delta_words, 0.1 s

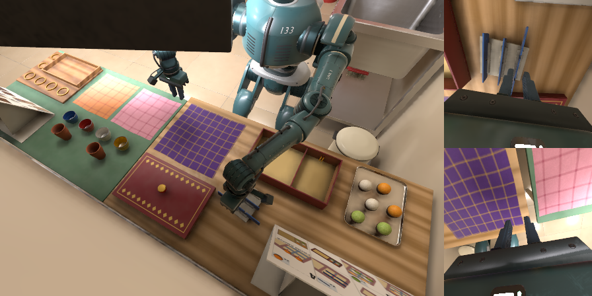R -215 664 683, 0 100 0, -86 0 51, 26. L 18 709 234, 1 100 -1, -63 0 -77, 20. Base. Camera 785, -4 85 53, 100 5 0

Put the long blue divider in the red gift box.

L down 4
